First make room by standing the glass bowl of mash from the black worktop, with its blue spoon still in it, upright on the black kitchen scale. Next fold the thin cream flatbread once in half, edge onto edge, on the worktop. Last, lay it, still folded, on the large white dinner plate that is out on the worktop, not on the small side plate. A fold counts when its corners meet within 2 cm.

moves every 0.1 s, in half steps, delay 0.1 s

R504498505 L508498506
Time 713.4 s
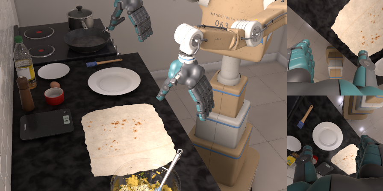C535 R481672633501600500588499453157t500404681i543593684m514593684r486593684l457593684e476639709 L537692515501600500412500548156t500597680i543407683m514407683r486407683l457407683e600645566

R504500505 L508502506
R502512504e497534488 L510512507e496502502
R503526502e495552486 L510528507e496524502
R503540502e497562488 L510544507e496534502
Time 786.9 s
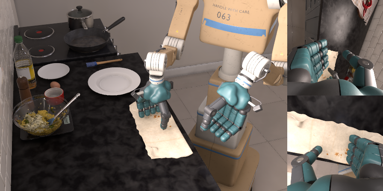C535 R512736547502600496452504588089t500441680i543556684m514556684r486556684l457556684e534691626 L561702490447579468433438459050t500540681i543464684m514464684r486464684l457464684e642691567

R499498504
hold
hold
R500500503
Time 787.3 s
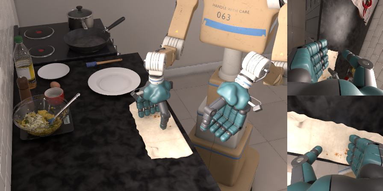C535 R512736547502600496452504588089t500441680i543556684m514556684r486556684l457556684e534691626 L561702490447579468433438459050t500540681i543464684m514464684r486464684l457464684e642691567

R502504504
R504510505
R506516505
R506518505
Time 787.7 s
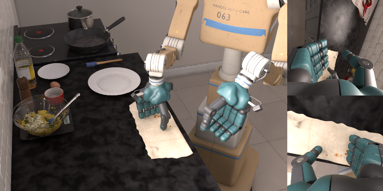C535 R512738547502600496452504588089t500441680i543556684m514556684r486556684l457556684e535692627 L561702490447579468433438459050t500540681i543464684m514464684r486464684l457464684e642691567

R508516503
R506512502
R503508502502500501500
hold
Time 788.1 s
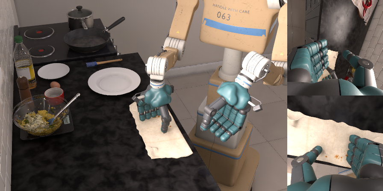C535 R513741548501600497452503588089t500441680i543556684m514556684r486556684l457556684e536692627 L561702491447579468433438459050t500540681i543464684m514464684r486464684l457464684e642691567

hold
hold
hold
R498504503496496499500
R492504501496488499500
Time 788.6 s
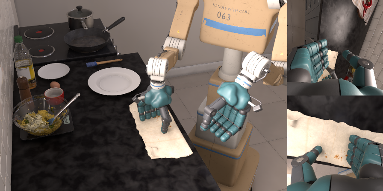C535 R513741547501600498452502588089t500441680i543556684m514556684r486556684l457556684e536692626 L561702490447579468433438459050t500540681i543464684m514464684r486464684l457464684e642691567

R481504496496478499500
R473504493498470499500
R470504491497466498500
R469504492496464499500
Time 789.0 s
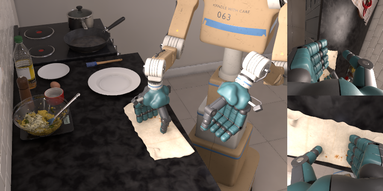C535 R510742546501600499440502580089t500441680i543556684m514556684r486556684l457556684e533689625 L561702490447579468433438459050t500540681i543464684m514464684r486464684l457464684e642691567

R469504495496462499500
R469502495497462498500
R466502495497462498500
R469502495497460498500
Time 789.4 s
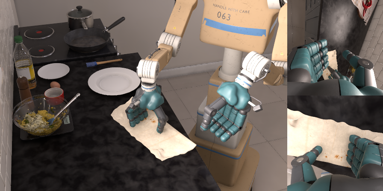C535 R503742544502600499421502561089t500441680i543556684m514556684r486556684l457556684e529684622 L561702490447579468433438459050t500540681i543464684m514464684r486464684l457464684e642691567

R470502498498460499500
R470502498498462499500
R471502499497462498500
R473502500498462496500i500501499r500501499l500501499
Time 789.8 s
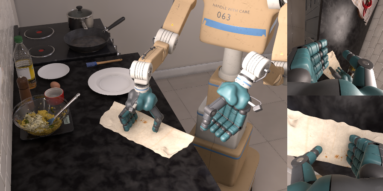C535 R496742542502600500407502536089t500441680i543556684m514556684r486556684l457556684e525678620 L561702490447579468433438459050t500540681i543464684m514464684r486464684l457464684e642691567

R479502502500462497500
R485502504498462499500
R489502505500462497500
R491500506500462497500l500500501
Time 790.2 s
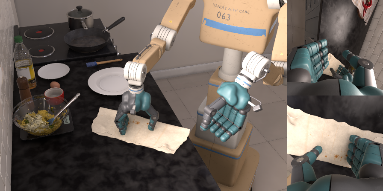C535 R491742540502600500400502509090t500441680i543557683m514557683r486557683l457557683e522673618 L561702490447579468433438459050t500540681i543464684m514464684r486464684l457464684e642691567

R493500507500462497500
R496500509500462497500i500500501
R500500510501462498500r500500501
R503500510501462498500
